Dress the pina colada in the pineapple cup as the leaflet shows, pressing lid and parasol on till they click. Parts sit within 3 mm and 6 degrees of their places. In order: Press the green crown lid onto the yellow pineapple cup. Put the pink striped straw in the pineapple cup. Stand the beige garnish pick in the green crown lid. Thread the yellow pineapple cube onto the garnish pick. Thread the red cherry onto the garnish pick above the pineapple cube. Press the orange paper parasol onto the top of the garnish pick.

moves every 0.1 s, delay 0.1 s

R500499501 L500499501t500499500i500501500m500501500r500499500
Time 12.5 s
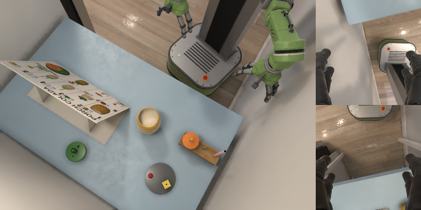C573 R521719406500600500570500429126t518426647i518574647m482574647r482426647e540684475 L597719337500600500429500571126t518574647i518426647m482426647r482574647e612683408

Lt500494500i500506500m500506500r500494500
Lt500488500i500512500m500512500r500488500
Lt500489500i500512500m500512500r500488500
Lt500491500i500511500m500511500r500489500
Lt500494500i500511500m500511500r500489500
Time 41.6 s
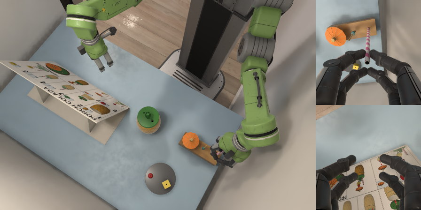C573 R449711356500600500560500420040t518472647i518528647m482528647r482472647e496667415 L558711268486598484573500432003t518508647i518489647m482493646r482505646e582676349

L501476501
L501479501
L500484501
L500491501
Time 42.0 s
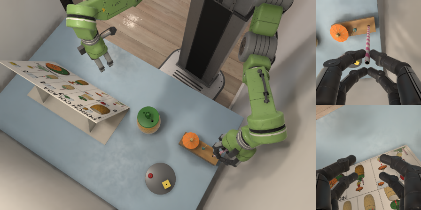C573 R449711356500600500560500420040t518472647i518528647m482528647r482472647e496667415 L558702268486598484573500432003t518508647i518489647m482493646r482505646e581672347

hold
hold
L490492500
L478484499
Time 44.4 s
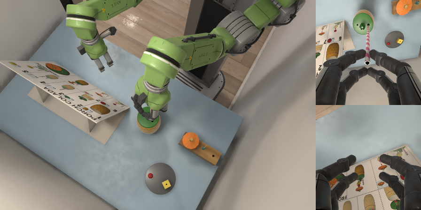C573 R449711356500600500560500420040t518472647i518528647m482528647r482472647e496668415 L496675298485598485570500429003t518508647i518489647m482493646r482505646e558651348

L501507501
L501507501
hold
hold
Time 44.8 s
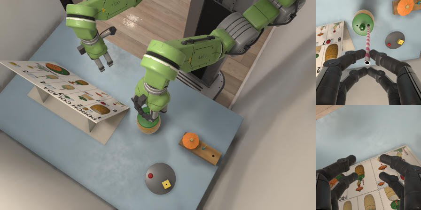C573 R449711356500600500560499420040t518472647i518528647m482528647r482472647e496668415 L496678298485598485570500429003t518508647i518489647m482493646r482505646e559653348

hold
hold
hold
L502500500
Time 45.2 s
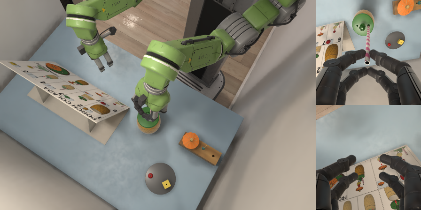C573 R449711356500600500560500420040t518472647i518528647m482528647r482472647e496668415 L496678298485598485570500429003t518508647i518489647m482493646r482505646e559654348

hold
hold
hold
L501500502
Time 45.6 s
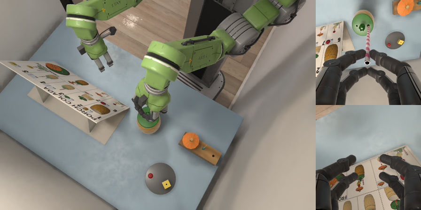C573 R449711356500600500560500420040t518472647i518528647m482528647r482472647e496668415 L496678298485598485570500429003t518508647i518489647m482493646r482505646e559654348

L501502503
L501502503
L501502501
L501502501
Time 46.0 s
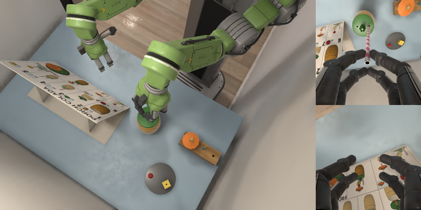C573 R449711356500600500560499420040t518472647i518528647m482528647r482472647e496668415 L496679298485598485570500429003t518508647i518489647m482493646r482505646e559654348

L501502501
L501502501
L501502500
hold
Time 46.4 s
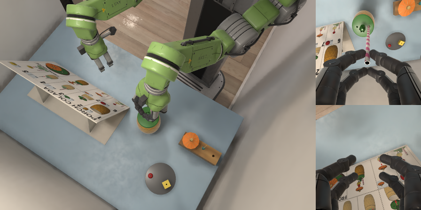C573 R449711356500600500560500420040t518472647i518528647m482528647r482472647e496668415 L496680298485598485570500429003t518508647i518489647m482493646r482505646e559655348

hold
hold
L502504502
L504511502
L504518502
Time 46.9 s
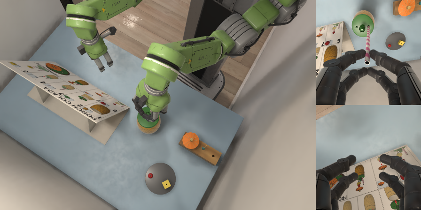C573 R449711356500600500560499420040t518472647i518528647m482528647r482472647e496668415 L496681298485598485570500429003t518508647i518489647m482493646r482505646e560656349

L504524501
L502531501
L501536500
L501537500
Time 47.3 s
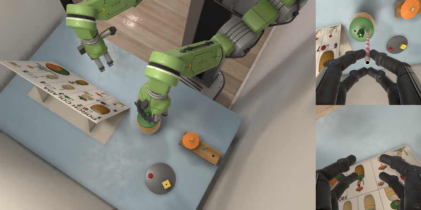C573 R449711356500600500560499420040t518472647i518528647m482528647r482472647e496668415 L497691299485598485571500429003t518508647i518489647m482493646r482505646e562662350

L501536501
L501529501
L502522501
L501516501e502511501
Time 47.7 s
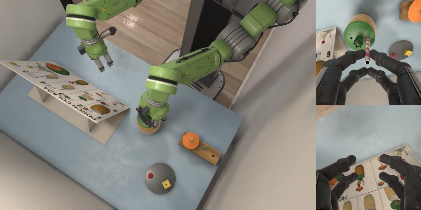C573 R449711356500600500560500420040t518472647i518528647m482528647r482472647e496668415 L497706299486598486570500429003t518508647i518489647m482493646r482505646e564670352

Re500497500 L501513501t500495498i500507497m500504498r500495498
L501507501t500498499i500503499m500502499r500498499
Lt500501500i500499500m500499500r500501500
Li500499500m500499500r500502500
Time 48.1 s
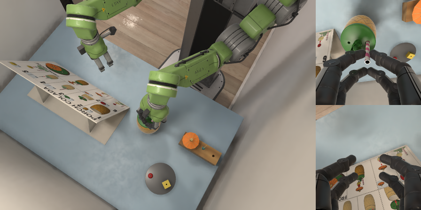C573 R449711356501600500560499420040t518472647i518528647m482528647r482472647e496667415 L497712298485598485571500429004t518508647i518488647m482492646r482505646e565672353

Lt500502500i500498500m500498500r500502500
Lt500502500i500498500m500498500r500503500
Lt500506500i500495500m500494500r500507500
Lt500508499i500493499m500492500r500510500
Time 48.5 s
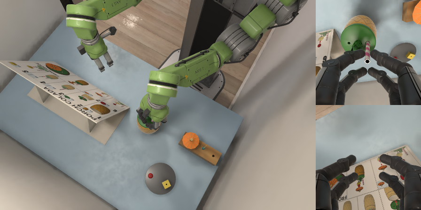C573 R449711356500600500560499420040t518472647i518528647m482528647r482472647e496667415 L497712299485598485570500429008t518510647i518486647m482490646r482507646e565672353

Li500496499r500509500
Li500499499
Lt500501500i500501500
hold
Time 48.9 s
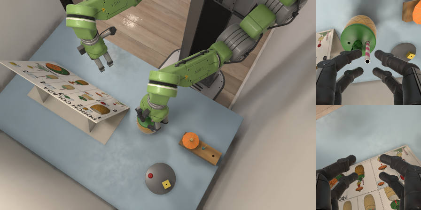C573 R449711356500600500560499420040t518472647i518528647m482528647r482472647e496667415 L497712299485598485570500429021t518518646i518481646m482483646r482517646e565672353

hold
L501487501
L502475500t500503500i500497500m500496500r500503500
L506473498501501499500t500505500i500495500m500495500r500505500
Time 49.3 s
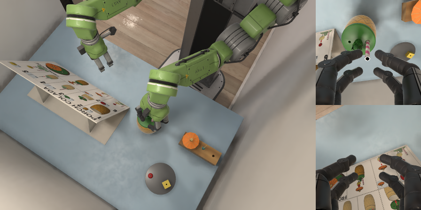C573 R449711356500600500560500420040t518472647i518528647m482528647r482472647e496667415 L497708299485598485570500429020t518518647i518482647m482482646r482518646e565672353

L513480496502503498500t500504500
L525490490503505497500
L536499485504507496500
L543507480504506495500
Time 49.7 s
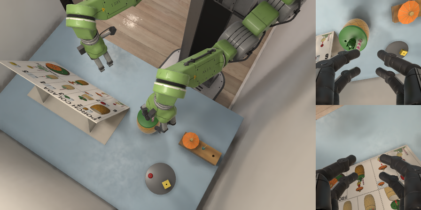C573 R449711356501600500560499420040t518472647i518528647m482528647r482472647e496667415 L504702296488599489567500425029t518523647i518477647m482478646r482522646e565668351

L546512478504505495500
L547517478503503495500e511508495
L547519478502502496500e511511495
L546521478502502496500
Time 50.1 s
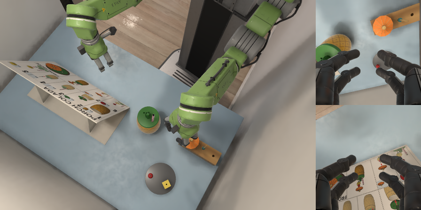C573 R449711356500600500560499420040t518472647i518528647m482528647r482472647e496667415 L524708286493600495562500421030t518523647i518477647m482477646r482523646e571669349

L544521478502503497500
L540522480501503498500
L534523483500503498500
L522523490
